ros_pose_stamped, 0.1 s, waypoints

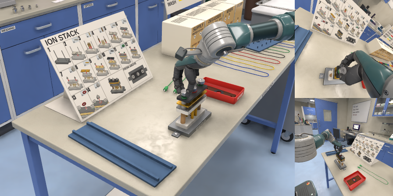R 457 -322 146, 1 1 -100, 83 -56 0, 17, tips 14 30 124, 25 60 125, 7 64 126, -10 43 56, -22 42 51. Base. Camera 167 528 636, 38 -78 -50, -90 -44 0
pose: {position: {x: 0.4568, y: -0.3216, z: 0.1463}, orientation: {x: -0.884, y: -0.468, z: -0.008, w: 0.002}}
gripper: {position: 0.0170}
thumb: {thumb_x: 0.0140, thumb_y: 0.0300, thumb_z: 0.1241}
index: {index_x: 0.0246, index_y: 0.0599, index_z: 0.1252}
middle: {middle_x: 0.0066, middle_y: 0.0640, middle_z: 0.1256}
ring: {ring_x: -0.0099, ring_y: 0.0429, ring_z: 0.0559}
little: {little_x: -0.0218, little_y: 0.0418, little_z: 0.0508}
base: {forward: 0.0000, left: 0.0000, turn_left: 0.000}

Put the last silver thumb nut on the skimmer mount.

pose: {position: {x: 0.4590, y: -0.3222, z: 0.1463}, orientation: {x: -0.975, y: -0.223, z: -0.004, w: 0.005}}
gripper: {position: 0.0033}
thumb: {thumb_x: 0.0168, thumb_y: 0.0453, thumb_z: 0.1198}
index: {index_x: 0.0222, index_y: 0.0518, index_z: 0.1228}
middle: {middle_x: 0.0062, middle_y: 0.0546, middle_z: 0.1220}
ring: {ring_x: -0.0100, ring_y: 0.0432, ring_z: 0.0557}
little: {little_x: -0.0214, little_y: 0.0419, little_z: 0.0508}
base: {forward: 0.0002, left: -0.0001, turn_left: 0.001}
